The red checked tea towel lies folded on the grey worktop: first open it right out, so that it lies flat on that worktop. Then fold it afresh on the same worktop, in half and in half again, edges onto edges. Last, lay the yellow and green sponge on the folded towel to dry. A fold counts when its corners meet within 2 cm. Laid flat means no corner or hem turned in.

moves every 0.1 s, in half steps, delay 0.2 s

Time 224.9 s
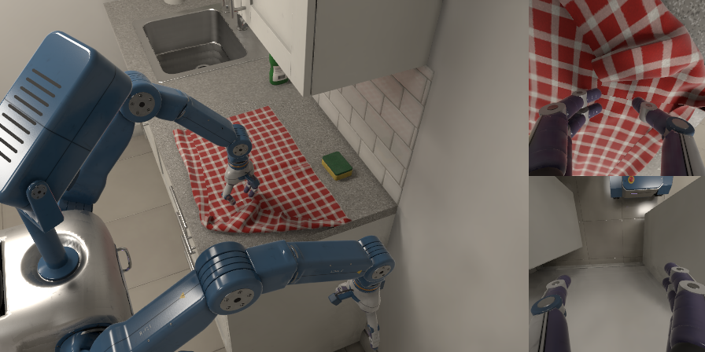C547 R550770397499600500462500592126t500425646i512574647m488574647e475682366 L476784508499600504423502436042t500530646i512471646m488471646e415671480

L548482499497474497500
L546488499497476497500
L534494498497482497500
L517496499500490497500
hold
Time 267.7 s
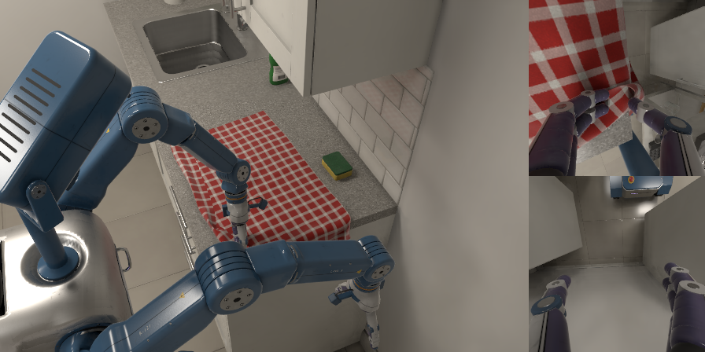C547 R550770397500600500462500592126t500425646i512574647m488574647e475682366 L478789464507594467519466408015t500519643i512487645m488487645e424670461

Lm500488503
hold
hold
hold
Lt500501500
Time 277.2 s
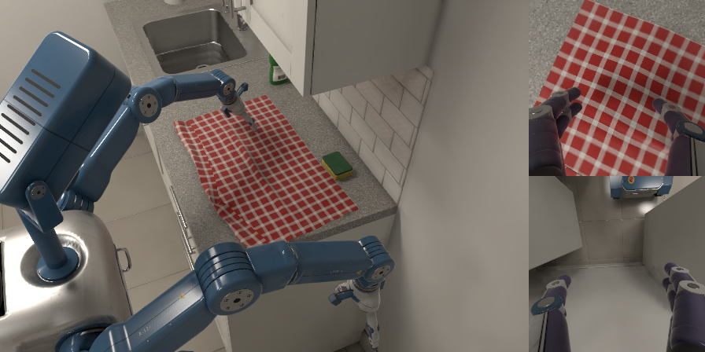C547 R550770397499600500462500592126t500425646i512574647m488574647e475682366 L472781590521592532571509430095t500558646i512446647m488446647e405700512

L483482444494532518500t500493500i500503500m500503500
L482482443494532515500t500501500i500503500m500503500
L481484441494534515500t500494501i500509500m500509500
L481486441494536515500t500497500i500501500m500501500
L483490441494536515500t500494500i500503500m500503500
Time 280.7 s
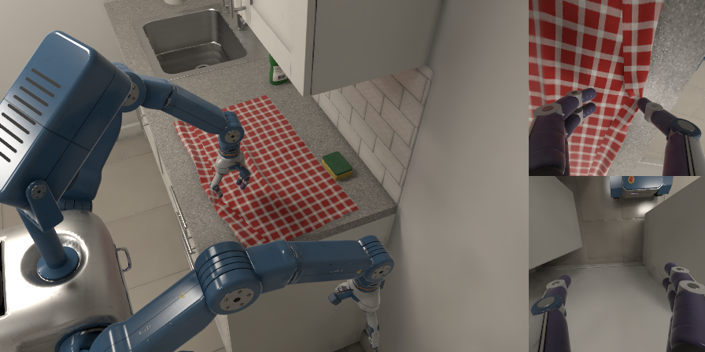C547 R550770397500600500462500592126t500425646i512574647m488574647e475682366 L470779505496600499420496440052t500536646i512467647m488466647e410668481

L542518440501502494500t500487500i500513500m500513500
L539518443501502494500t500494500i500505500m500506500
L532514451501502494500t500494498i500505498m500504498
L524510463t500495500i500505500m500505500
L512504480t500494498i500505499m500505499
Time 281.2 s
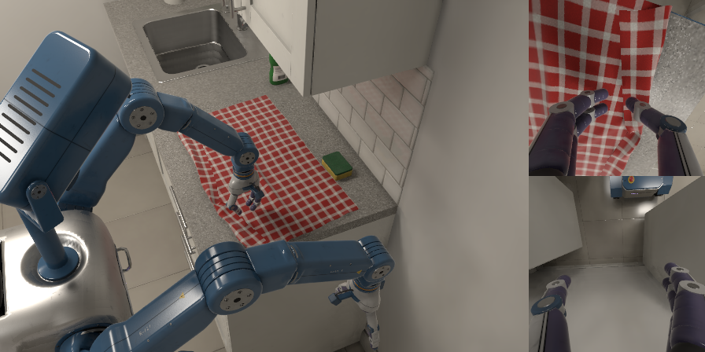C547 R550770397500600500462500592126t500425646i512574647m488574647e475682366 L481784491499600501419499441023t500520646i512480647m488480647e422670465

Lt500490497i500508498m500509498
Lt500499500i500502500m500502500
L496496498t500498499i500502499m500502499
L497498497t500507502i500495501m500495501
L496510498
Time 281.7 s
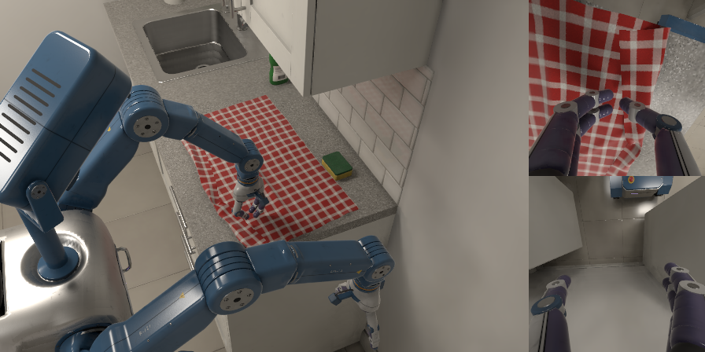C547 R550770398500600500462500592126t500425646i512574647m488574647e475682366 L483785488500600500419500441010t500513644i512487646m488486646e423670463

L496522498m500496501
L494528499i500498501
L496526498
L496520498
L496512498
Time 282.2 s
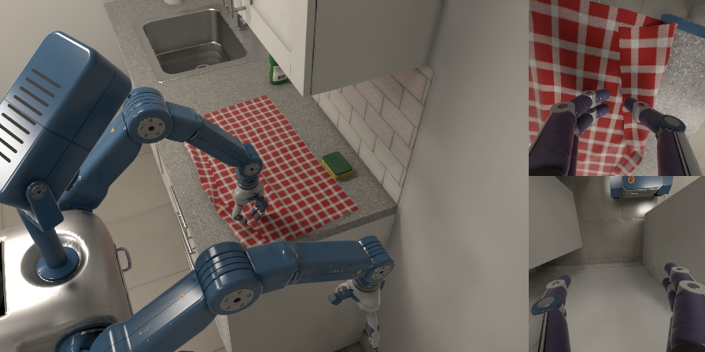C547 R550770397500600500462500592126t500425646i512574647m488574647e475682366 L483790488500600500419500441019t500519645i512482647m488482646e426673464

L496506498
hold
hold
hold
L489502493t500515501i500486500m500487500
L483502488t500522500i500479499m500483500
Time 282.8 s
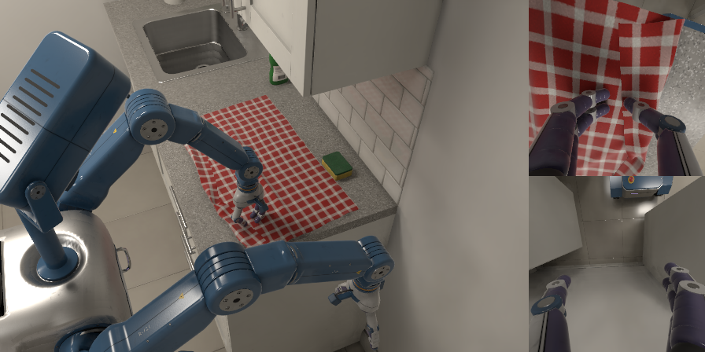C547 R550770397500600500462500592126t500425646i512574647m488574647e475682366 L483792488500600500419500441019t500518645i512482647m488482646e427674464

L479502486t500525500i500478499
L483502488t500521500i500482499m500488500
L488500492t500514500i500489499m500492500
Lt500505500i500495500m500499500
Lt500489500i500508501m500507500
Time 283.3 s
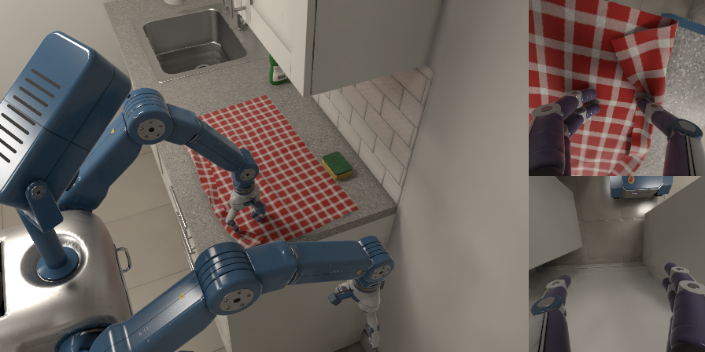C547 R550770397500600500462500592126t500425646i512574647m488574647e475682366 L480792486500600500419500441062t500542645i512460646m488466646e425672462

Lt500480499i500516500m500513499
Lt500477497i500518499m500515498
Lt500483497i500514498m500512498
Lt500490498i500510499m500509499
Lt500497500i500505500m500505500
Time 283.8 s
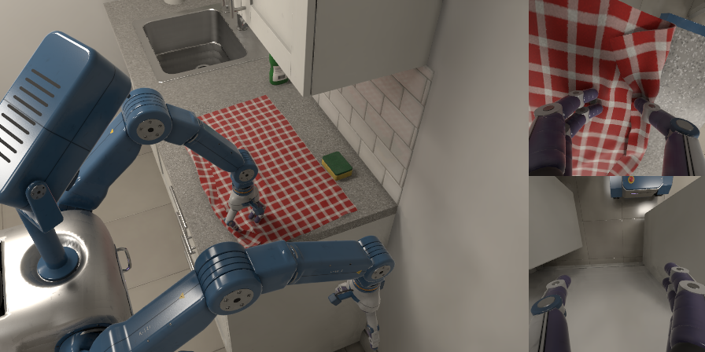C547 R550770397500600500462500592126t500425646i512574647m488574647e475682366 L480792486500600500419500441035t500526643i512472645m488477645e425672462

Lt500500502m500503501
Lt500502502i500500501m500501501
Lt500502502
hold
Lt500502501i500500501
Lm500500501
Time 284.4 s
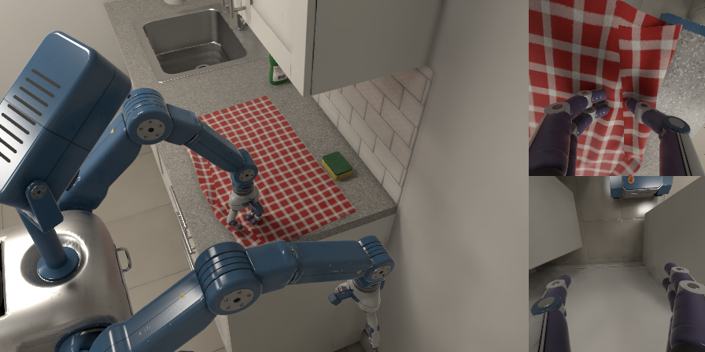C547 R550770397500600500462500592126t500425646i512574647m488574647e475682366 L480792486500600500419500441025t500521644i512477646m488482646e425672462

hold
Lt500502501
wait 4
L487502490t500504502i500498501m500498501
L476502483t500520505i500482504m500480504
L470502478t500538505i500463504m500461504
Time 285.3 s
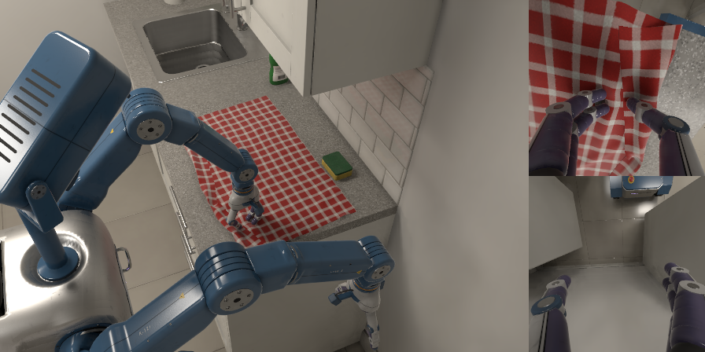C547 R550770397500600500462500592126t500425646i512574647m488574647e475682366 L480792486500600500419500441025t500522645i512478646m488482646e425671462

L467504478t500550500i500456500m500449500
L470508478t500548495i500460496m500452495
L468510480t500536490i500474494m500463490
L471506480t500523489i500489497m500471489
L474502480t500510494i500497499m500483491
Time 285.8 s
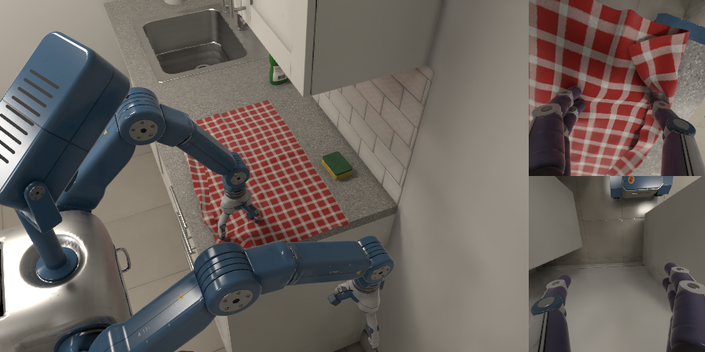C547 R549770397500600500462500592126t500425646i512574647m488574647e475682366 L473791481500600500419500441122t500571648i512432648m488433650e423668457

L482498484t500497501m500503501
Lt500491505m500513506
Lt500491505i500502501m500512505
Lt500494503m500505501
Lm500501498
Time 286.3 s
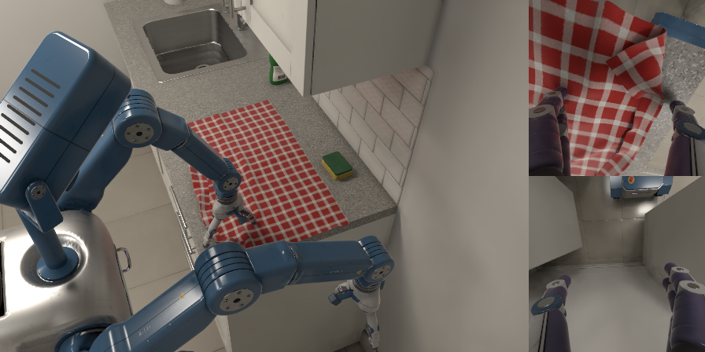C547 R550770397500600500462500592126t500425646i512574647m488574647e475682366 L469792478500600501419500441126t500579644i512425646m488424647e422667455

Lm500499496
L495496497
L496478498m500499496
L498456501499502498500m500499500
L500450510
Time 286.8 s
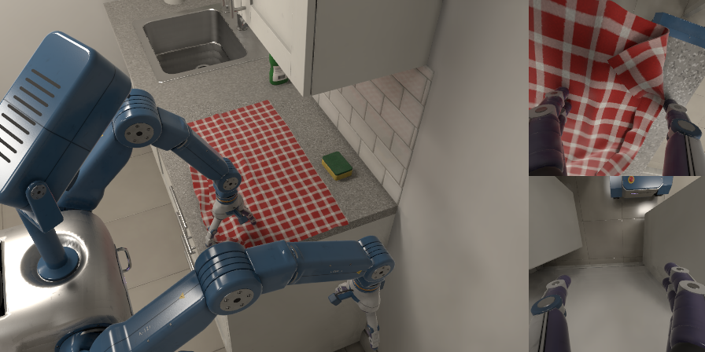C547 R550770397499600500462500592126t500425646i512574647m488574647e475682366 L469791479500600500419500441126t500575646i512426647m488426645e421666454

L500454523m500500502
L505466547500504500500
L509478572500506500500m500501501
L513486592500508500500
L516490606503510500500
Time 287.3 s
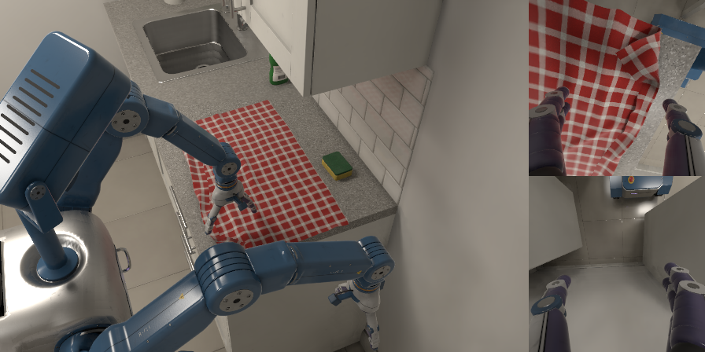C547 R550770397500600500462500592126t500425646i512574647m488574647e475682366 L470781486501600500417501443126t500575646i512426647m488425646e413663465

L514492610503512500500
L511494609503512500500
L511498606503512500500
L513502602503512500500
L515508601502514499500
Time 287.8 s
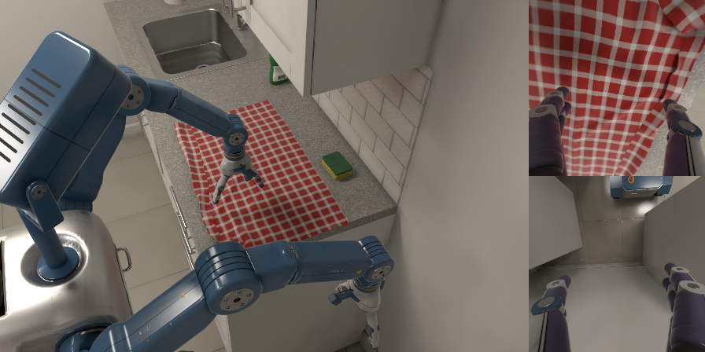C547 R550770397500600500462500592126t500425646i512574647m488574647e475682366 L475779512501600499413500452126t500575646i512426647m488426646e410672487

L513516595500514497500
L508524583500510497500
L503530567502506499500
L497538544
L493542523
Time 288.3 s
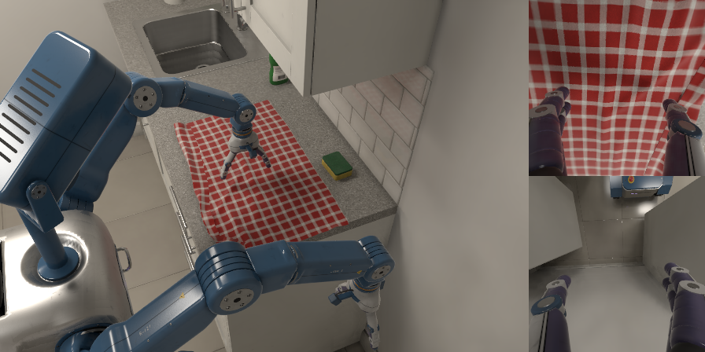C547 R550770397500600500462500592126t500425646i512574647m488574647e475682366 L479783536502600497408501461126t500575646i512426647m488426646e413686498

L492534509
L494522502
L494510499
L493502498500500500500
hold
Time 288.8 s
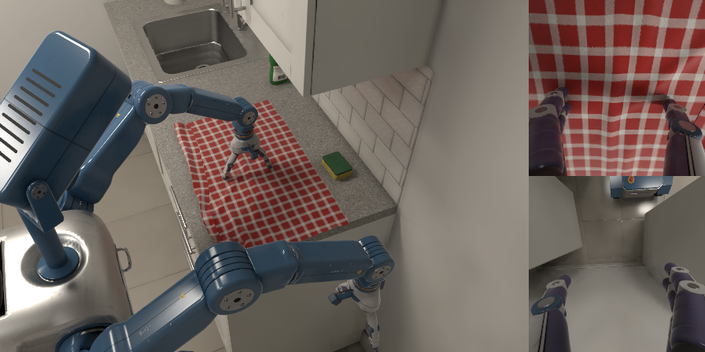C547 R550770397500600500462500592126t500425646i512574647m488574647e475682366 L480792541502600498408501462126t500575646i512426647m488426646e416691500

hold
L485500497
L475500492
L467500488
L464500488
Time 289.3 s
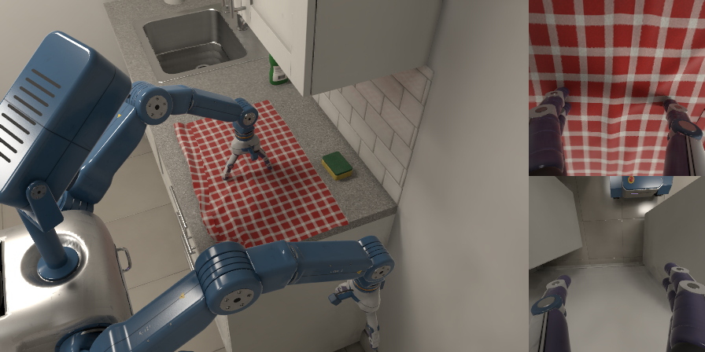C547 R550770397499600500462500592126t500425646i512574647m488574647e475682366 L479792540502600498407501462126t500575645i512426647m488426646e415690500

L459500487
L457500486
L456500484
L453500484
L452502485t500499500
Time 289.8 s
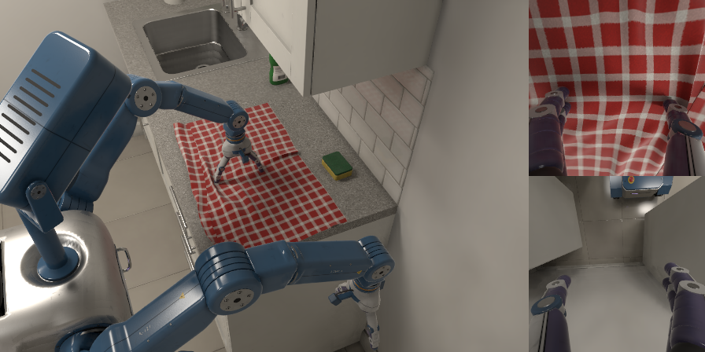C547 R550770397499600500462500592126t500425646i512574647m488574647e475682366 L471792537502600498407501462126t500575645i512426647m488426646e407685502

L452502485
L452502485
L453502486
L456500487
L459500487
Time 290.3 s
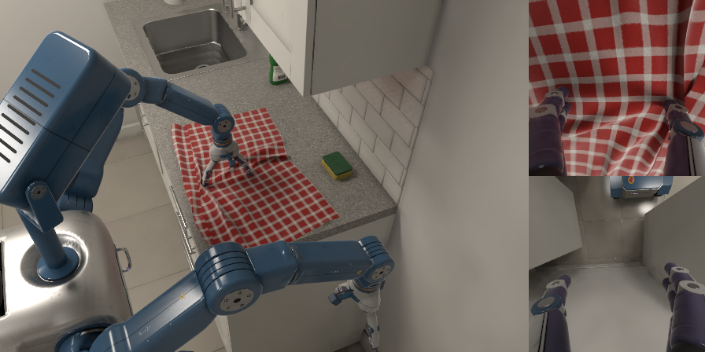C547 R550770397499600500462500592126t500425646i512574647m488574647e475682366 L461792533502600498407501462126t500575645i512426647m488426646e397683506

L462500487
L466500489
L475500494
Lt500501500
L489500499
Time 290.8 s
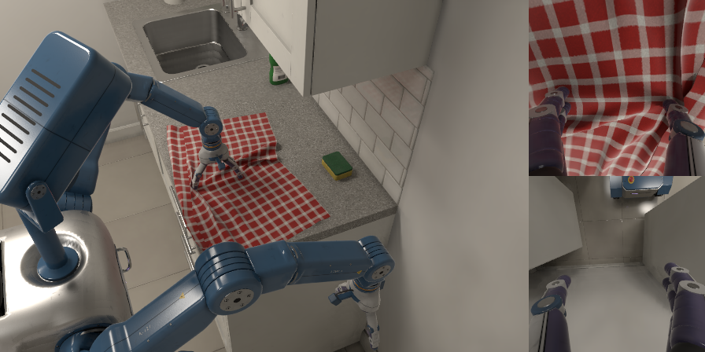C547 R550770397499600500462500592126t500425646i512574647m488574647e475682366 L455792530502600498407501462126t500575645i512426647m488426646e389682509

hold
hold
L497500503
L508500507
L519500511t500499501
L524500511
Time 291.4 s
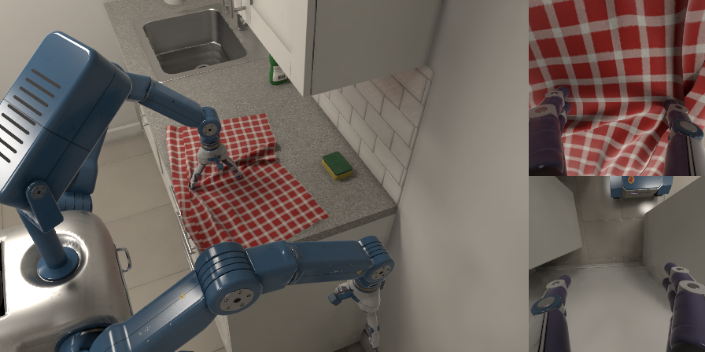C547 R549770397500600500462500592126t500425646i512574647m488574647e475682366 L455792531502600498407501462126t500576645i512426647m488426647e391682508

L528500513t500498501
L531500516
L529500517
L529500517t500498501
L531500516t500497501
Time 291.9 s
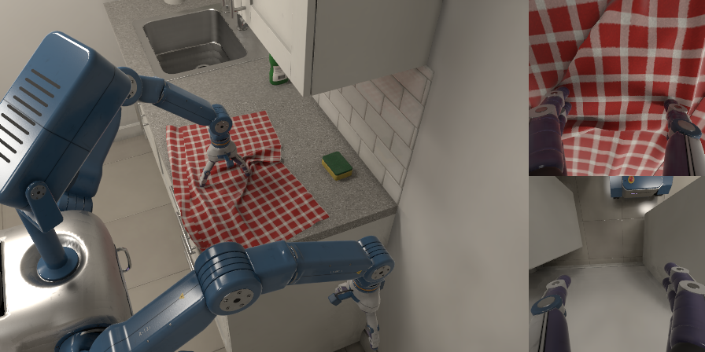C547 R550770397500600500462500592126t500425646i512574647m488574647e475682366 L463792534502600498407501462126t500576645i512426647m488426647e401684504

L528500516
L523500512
L516500510
L508500507m500499500
hold
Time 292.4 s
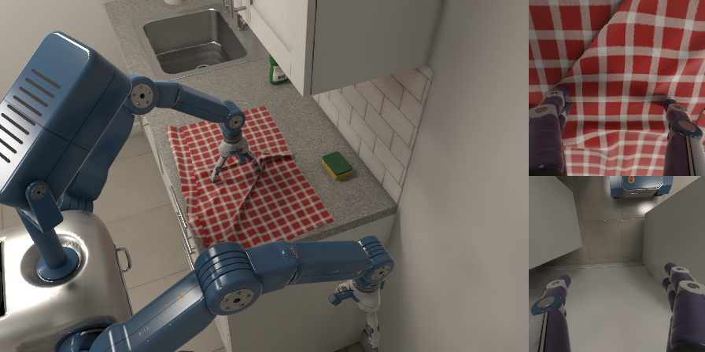C547 R550770397500600500462500592126t500425646i512574647m488574647e475682366 L472792538502600498407501462126t500575646i512426647m488426647e409687502

hold
hold
hold
L493478498
L492456493t500497501
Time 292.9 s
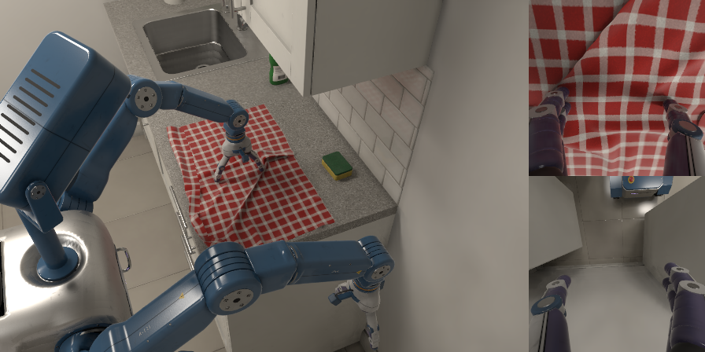C547 R550770397500600500462500592126t500425646i512574647m488574647e475682366 L473792539502600498407501462126t500575645i512426647m488426647e410687502

L490444485501498502500t500499500
L488448476t500501500m500501500
L489466480t500502499
hold
L493498501500500503500
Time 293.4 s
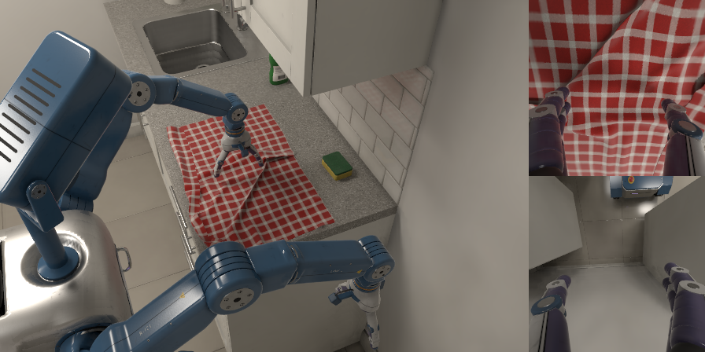C547 R550770397499600500462500592126t500425646i512574647m488574647e475682366 L472782535502600498408501462126t500574646i512426647m488426647e406681499

hold
hold
hold
hold
hold
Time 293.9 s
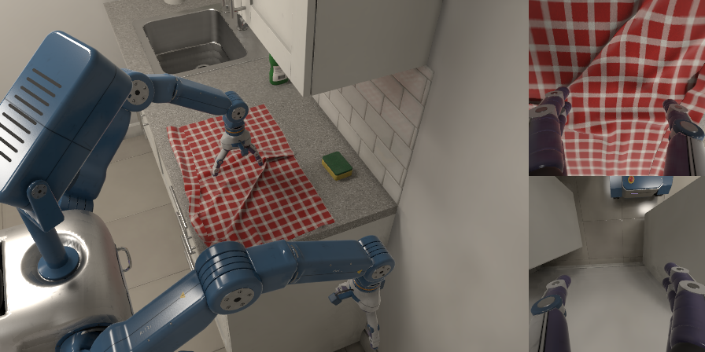C547 R550770397499600500462500592126t500425646i512574647m488574647e475682366 L472782535500600498407500462126t500575645i512426647m488426647e407681499

L493498503
hold
hold
hold
L491486466500498500500t500489500i500512500m500512500
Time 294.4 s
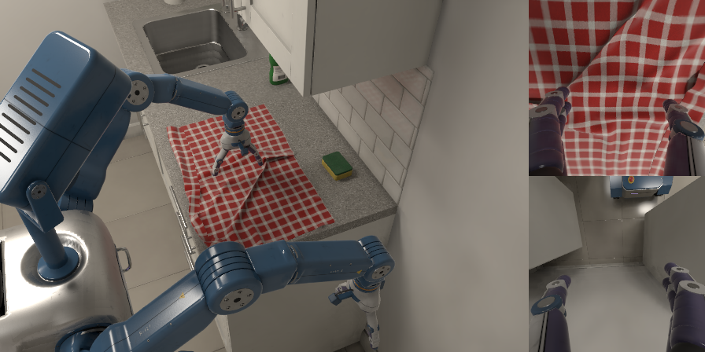C547 R550770397499600500462500592126t500425646i512574647m488574647e475682366 L472782535500600498407500462126t500575645i512426647m488426647e407681499

L489476432498496501500t500487500
L488472402497496503500t500488500m500511500
L487478392495496504500t500492500i500509499m500510499
L488484386494496502500t500494500i500510500m500511500
L488490389494496502500t500494500i500511500m500511500
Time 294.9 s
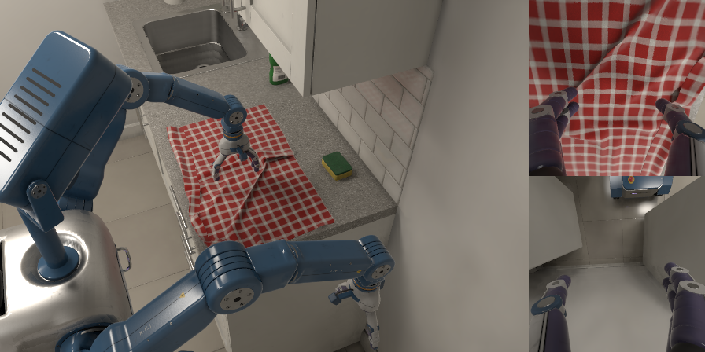C547 R550770397499600500462500592126t500425646i512574647m488574647e475682366 L471778521500600497408498461106t500562646i512438647m488439647e405672491

L487494395494496502500t500494500i500511500m500512500
L485496399493496503500t500493500i500510500m500504500
L482500404491496505500t500493500i500504500m500504500
L480502405490494503500t500492500i500504500m500504500
L477506405488494504500t500501500i500501500m500501500
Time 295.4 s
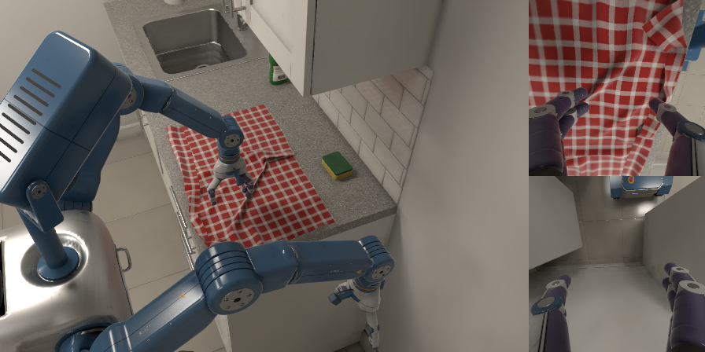C547 R550770397499600500462500592126t500425646i512574647m488574647e475682366 L469776494497600493410494458082t500553646i512454647m488453647e409663473

L477508408488496504500t500499500i500505500m500505500
L480510421488498504500t500498500i500502500m500502500
L486506442491498502500t500495500
L491504466494498502500t500498500i500501500m500501500
Lt500493499i500506499m500506499
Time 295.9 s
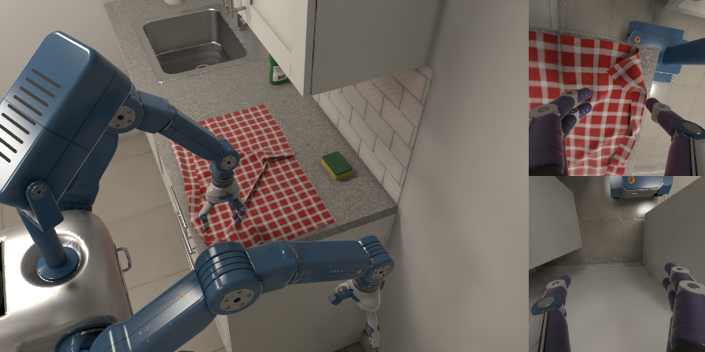C547 R550770397499600500462500592126t500425646i512574647m488574647e475682366 L464779473493599486412487455074t500548646i512457647m488457647e413661455

Lt500498500i500499500m500499500
L499498498t500495500i500502500m500503500
Lt500501500i500497500m500497500
Li500498500
L499498496
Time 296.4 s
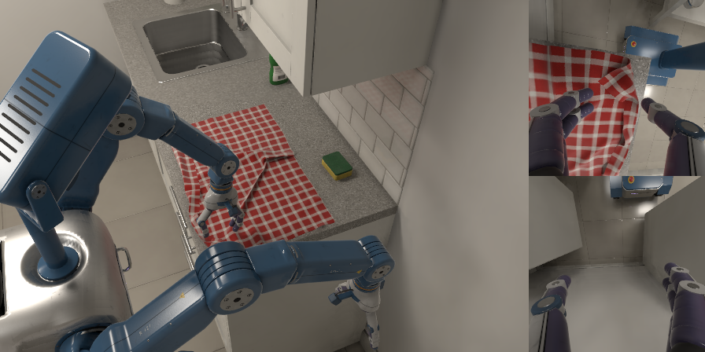C547 R550770398500600500462500592126t500425646i512574647m488574647e475682366 L463779470492598484412486455066t500542646i512459647m488459647e414661454

L499498496
hold
hold
L509504492497502503500
L520510486493504508500
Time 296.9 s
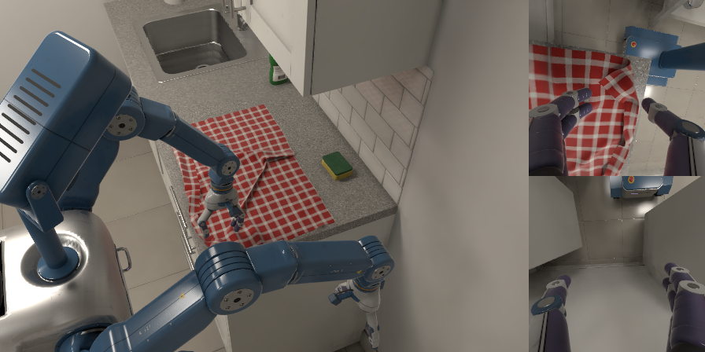C547 R550770397500600500462500592126t500425646i512574647m488574647e475682366 L464779470492598484412485455070t500544646i512457647m488457646e414661453

L526520481490506513500
L525524480490508513500
L516526482492508512500
L506522485493504511500
L486518486495502507500
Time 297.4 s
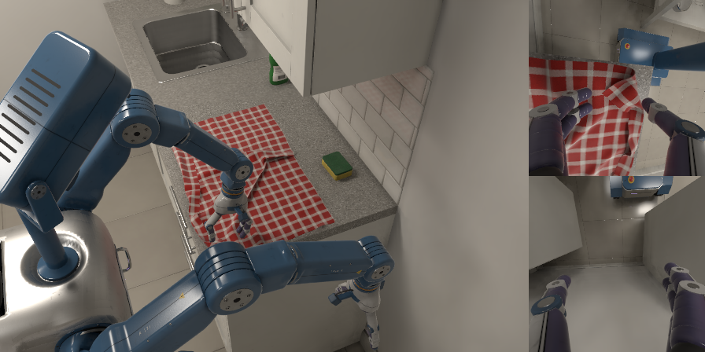C547 R550770397500600500462500592126t500425646i512574647m488574647e475682366 L469784467483596479412475460070t500544646i512457647m488457646e424669453

L470514485497500503500
L461506483497500503500
L459500481498500504500
L459498481
L461496480498500504500
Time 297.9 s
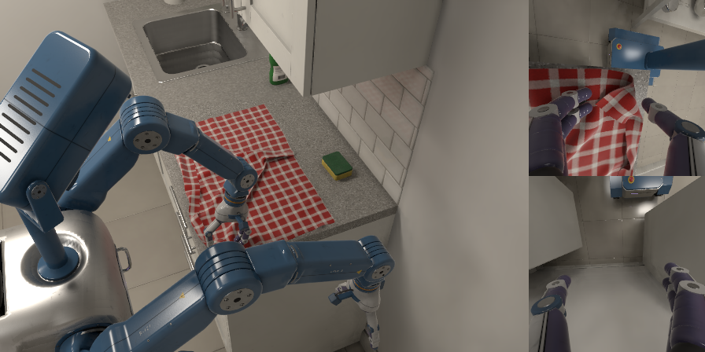C547 R550770397500600500462500592126t500425646i512574647m488574647e475682366 L464788463477594475413469462070t500544646i512457647m488457646e425670452

L466496484
L474496487
hold
L493498495
hold
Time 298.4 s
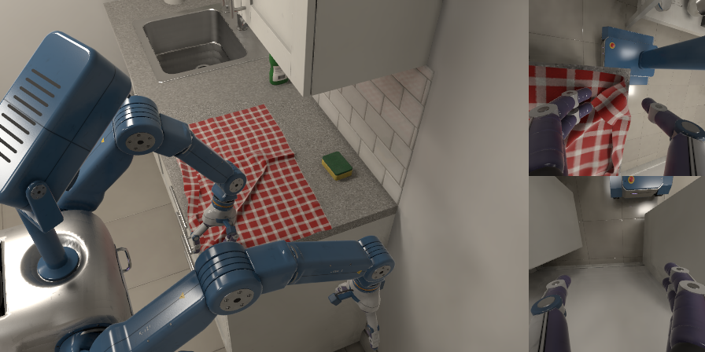C547 R550770397499600500462500592126t500425646i512574647m488574647e475682366 L457787460475593475414467462070t500544646i512457647m488457646e423667449

hold
hold
L489494493
L484490490
L477490485498502501500
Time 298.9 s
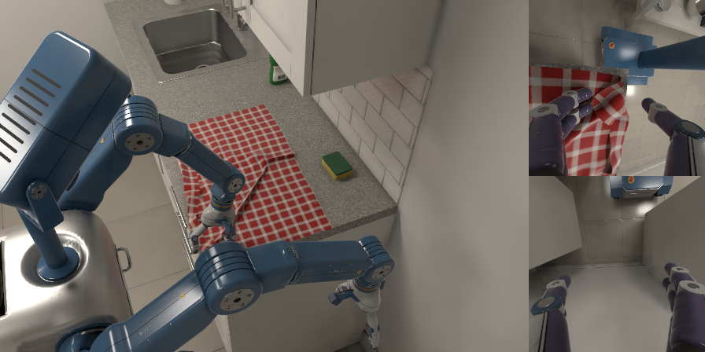C547 R550770397499600500462500592126t500425646i512574647m488574647e475682366 L456787460475593475414466462070t500544646i512457647m488457646e423667449

L473494483497502503500
L470496485495500504500
L470498485495500504500
L470498485497500505500
L472496484497500505500
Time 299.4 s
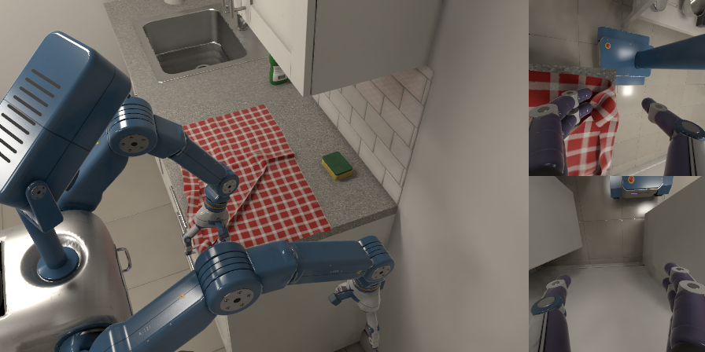C547 R550770397499600500462500592126t500425646i512574647m488574647e475682366 L451786457473592473414464463070t500544646i512457647m488457646e421665446

L480496488
hold
hold
hold
hold
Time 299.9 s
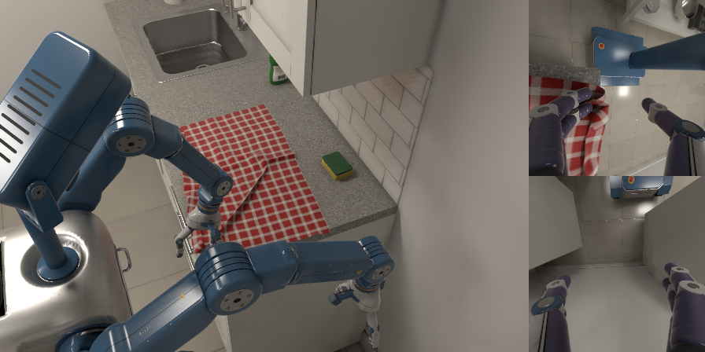C547 R550770397500600500462500592126t500425646i512574647m488574647e475682366 L446786455471591471415461464070t500544646i512457647m488457646e420665445

hold
L489498493
L482498491498502501500
L473498489
L467498485498500504500
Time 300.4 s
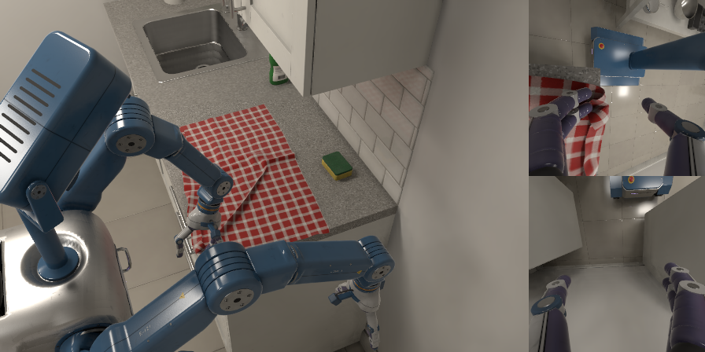C547 R550770397499600500462500592126t500425646i512574647m488574647e475682366 L445786455470591471415461464070t500544646i512457647m488457646e420664445

L463498483498500504500
L463500483497500505500
L463504483
L465508485495500504500
L472508487495500504500
